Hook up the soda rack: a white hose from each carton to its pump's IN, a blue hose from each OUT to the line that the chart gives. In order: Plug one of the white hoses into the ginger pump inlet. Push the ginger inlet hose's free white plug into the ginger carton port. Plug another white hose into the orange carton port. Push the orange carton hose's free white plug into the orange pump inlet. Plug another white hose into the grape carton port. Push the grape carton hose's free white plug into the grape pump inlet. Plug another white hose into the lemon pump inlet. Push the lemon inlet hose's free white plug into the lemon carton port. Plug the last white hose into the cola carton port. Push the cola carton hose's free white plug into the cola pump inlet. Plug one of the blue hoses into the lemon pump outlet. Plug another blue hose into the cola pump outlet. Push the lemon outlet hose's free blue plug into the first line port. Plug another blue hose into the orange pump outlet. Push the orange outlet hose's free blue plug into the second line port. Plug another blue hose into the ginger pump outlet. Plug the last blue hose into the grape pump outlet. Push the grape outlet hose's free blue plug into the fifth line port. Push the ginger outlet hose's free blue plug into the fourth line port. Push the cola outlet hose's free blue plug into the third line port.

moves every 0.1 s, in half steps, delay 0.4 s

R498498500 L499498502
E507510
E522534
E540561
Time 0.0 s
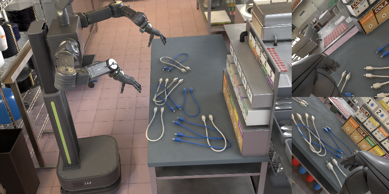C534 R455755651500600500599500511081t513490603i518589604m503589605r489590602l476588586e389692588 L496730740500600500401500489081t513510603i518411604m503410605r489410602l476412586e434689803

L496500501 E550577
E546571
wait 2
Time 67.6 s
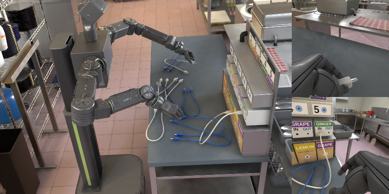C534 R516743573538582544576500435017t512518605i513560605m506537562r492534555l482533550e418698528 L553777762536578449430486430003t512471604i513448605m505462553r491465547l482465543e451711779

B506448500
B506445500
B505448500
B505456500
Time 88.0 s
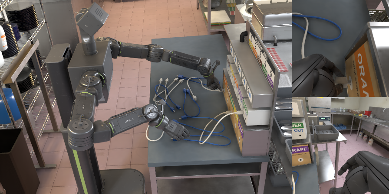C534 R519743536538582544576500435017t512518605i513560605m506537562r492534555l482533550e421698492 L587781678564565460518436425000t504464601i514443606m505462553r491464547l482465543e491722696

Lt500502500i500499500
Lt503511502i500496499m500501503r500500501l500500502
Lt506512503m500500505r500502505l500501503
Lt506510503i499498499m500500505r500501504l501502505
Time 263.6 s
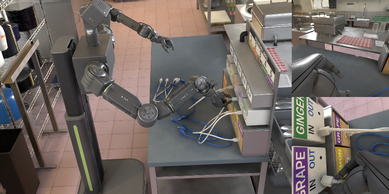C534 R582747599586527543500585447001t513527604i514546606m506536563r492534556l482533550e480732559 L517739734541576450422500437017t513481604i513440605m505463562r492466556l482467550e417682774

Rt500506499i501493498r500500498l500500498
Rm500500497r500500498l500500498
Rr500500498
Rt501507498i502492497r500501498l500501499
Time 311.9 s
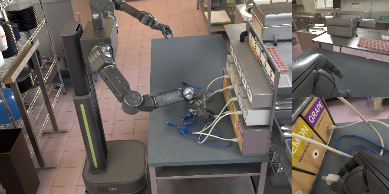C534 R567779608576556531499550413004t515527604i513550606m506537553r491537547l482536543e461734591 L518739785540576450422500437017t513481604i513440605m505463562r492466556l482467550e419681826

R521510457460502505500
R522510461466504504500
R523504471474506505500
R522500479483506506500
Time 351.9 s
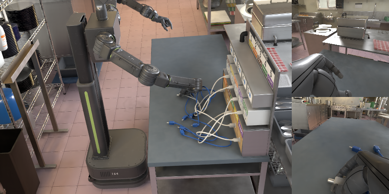C534 R527792687444581516527499596004t512526604i514550605m506536561r491534554l482533548e482727641 L519739820540576449422500437017t513481604i513440605m505463562r492466556l482467550e420681860

hold
Rm500500497r500500498l500501498
hold
hold
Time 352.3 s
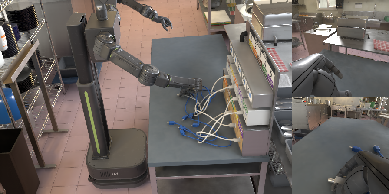C534 R527792687444581516527499596004t512527604i513550606m506536558r491534552l482533546e482727641 L519739820540576449422500437017t513481604i513440605m505463562r492466556l482467550e420681860

Rm500501498r500501498l500501499
hold
hold
Rt503520493i504479491r500501499l500500499
Rt503519493i504480492r500501499
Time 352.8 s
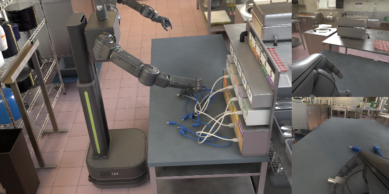C534 R527792687444581516527500596004t512527604i513550606m506537554r491534550l482534544e482727641 L519739820540576449422500437017t513481604i513440605m505463562r492466556l482467550e420681860

R496496496500506500500t503521492i504479491
R491490493500512500500t503520492i504480491r500501499
R487488489500524500500t502520493
R482486486500532502500t502517494i503482492
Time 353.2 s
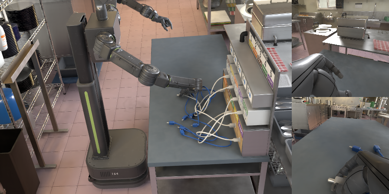C534 R527792687444581516527500596005t513526604i513550606m506538553r492535548l482535543e482727641 L519739820540576449422500437017t513481604i513440605m505463562r492466556l482467550e420681860

R480490486500540502500t502514495i503485494
R480494486502542500500t502513496i503487495e453486441
R480498488502542500500
R483500490502542500500
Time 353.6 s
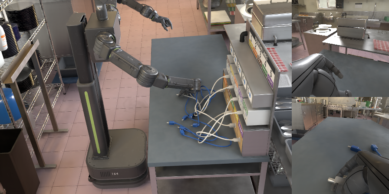C534 R525791686445581521536500593005t513526604i513550605m506538553r492536547l482535543e479726635 L519739820540576449422500437017t513481604i513440605m505463562r492466556l482467550e420681860

R483502490500540500500
R485504492500536500500
R489508493500530500500
R493510495500522500500
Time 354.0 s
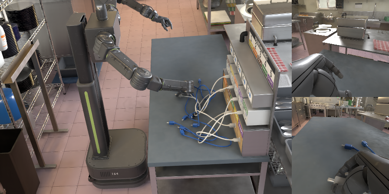C534 R523790685451581532554500584005t513526604i515550606m506538553r492536547l482535543e473724628 L519739820540576449422500437017t513481604i513440605m505463562r492466556l482467550e420681860

R496508498500514500500
R498506498
hold
hold
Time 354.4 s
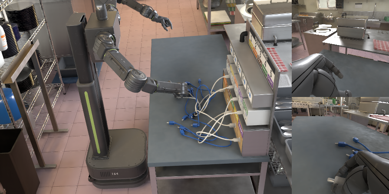C534 R521791684458581541569500572005t513526604i515550606m506538553r492536547l482535543e466723621 L519739820540576449422500437017t513481604i513440605m505463562r492466556l482467550e420681860

hold
Rt501512497
R496500498t500506498i499495498m500499504r500500502l500500501
Rt500498500i498504500m500498506r500498507l501498505
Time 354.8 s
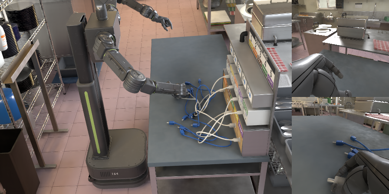C534 R521792684459581542572500569005t513526604i515550606m506538553r492536547l482535543e465723620 L519739820540576450422500437017t513481604i513440605m505463562r492466556l482467550e420681860

R496500498502500500500t500495500i499508500m500500505r500498505l501497505
R501498494507500505500t500494500i499508500m499500504r500499503l501498506
R505496491511500509500r500500502l500500504
R509496489514500513500t500498500i499502500l500501504
R511496487516500512500i500499500m500500502r500500502
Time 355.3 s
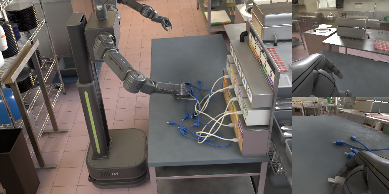C534 R521792684459581542572500569007t513525604i513553606m506536557r492534551l482534546e464723620 L519739820540576450422500437017t513481604i513440605m505463562r492466556l482467550e420681860

R511496487516500514500i500499500l500500501
R509496487516500512500t500501500m500500502r500500501l500500499
R505496491511500511500
hold
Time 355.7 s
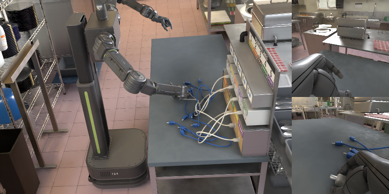C534 R522792683456576547572500569015t513520604i513559606m505536560r492534554l482533551e465724621 L519739820540576450422500437017t513481604i513440605m505463562r492466556l482467550e420681860

R500498498l500500499
hold
hold
hold
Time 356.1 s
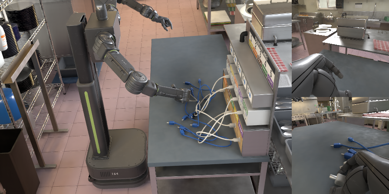C534 R523791681451569552572500569014t513520604i513559606m505536562r492534555l482533551e467727624 L519739820540576450422500437017t513481604i513440605m505463562r492466556l482467550e420681860

R504496498500498498500
R507492495500494498500
R513486494498490496500
R515482494498486496500
R515480494496484496500
R515480492498484496500
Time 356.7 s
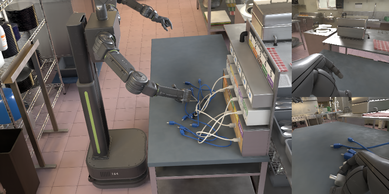C534 R524791681450569552572499569014t513520604i513559606m505536562r492534555l482533550e467727624 L519739820540576450422500437017t513481604i513440605m505463562r492466556l482467550e420681860

R511484495498488496500
R509488495498490498500
hold
hold
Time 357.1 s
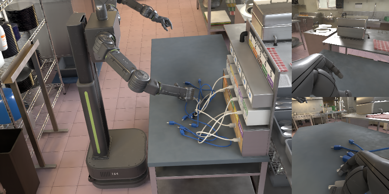C534 R526788680448571548567499574014t513520604i513559606m505536562r492534555l482533550e470726626 L519739820540576450422500437017t513481604i513440605m505463562r492466556l482467550e420681860

hold
hold
R500498500500494496500
R500498502499488492500
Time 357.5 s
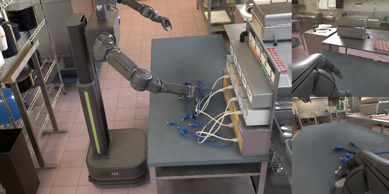C534 R528787679446571544563500578014t513520604i513559606m505536562r492534555l482533550e472726628 L519739820540576450422500437017t513481604i513440605m505463562r492466556l482467550e420681860

R502498502497478488500
R502498504496472486500
R502496504494466485500e529490527
R501496506494464483500
R500496504494464483500
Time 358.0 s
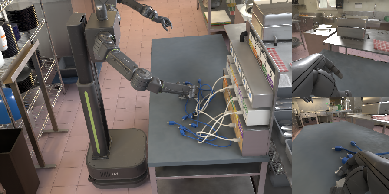C534 R528787679446572542561499579014t513520604i513559606m505536562r492534555l482533550e473726629 L519739820540576450422500437017t513481604i513440605m505463562r492466556l482467550e420681860

R500498504494464483500
R502498504494464483500
R503498506494462481500
R503498506494462481500
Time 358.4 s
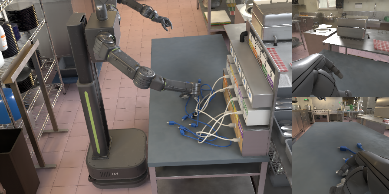C534 R529787679446578531546497589014t513520604i513559606m505536562r492534555l482533550e477725633 L519739820540576450422500437017t513481604i513440605m505463562r492466556l482467550e420681860

R503496506494464483500
R502496504494464483500e525480525
R502498504494464483500
R502504502496468484500e525478523
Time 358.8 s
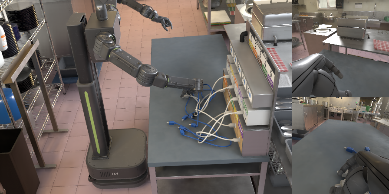C534 R529787680449584518528496596014t513520604i513559606m505536562r492534555l482533550e481724636 L519739820540576450422500437017t513481604i513440605m505463562r492466556l482467550e420681860

R500510504496472486500
R500516502497478490500
R498518502497484492500
R498520500
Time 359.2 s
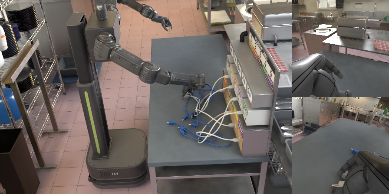C534 R530787680456590504505498600014t513520604i513559606m505536562r492534555l482533550e485721641 L519739820540576450422500437017t513481604i513440605m505463562r492466556l482467550e420681860

R498520498
R498516498
hold
hold
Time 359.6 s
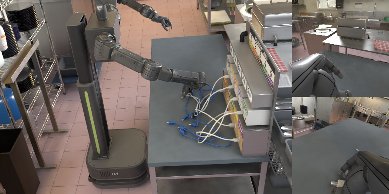C534 R531789681460592498494499600014t513520604i513559606m505536562r492534555l482533550e487720643 L519739820540576450422500437017t513481604i513440605m505463562r492466556l482467550e420681860

hold
hold
R500498500500498498500
R504500502502494496500
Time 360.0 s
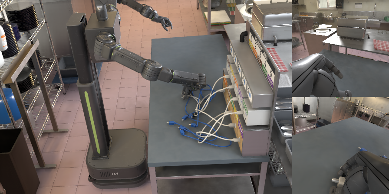C534 R531792680461592497492500600014t513520604i513559606m505536562r492534555l482533550e487722645 L519739820540576450422500437017t513481604i513440605m505463562r492466556l482467550e420681860

R506500503501490492500e510494515
R511500505503486488500
R511498507503484488500
R513496507502482486500
R511496505503484488500
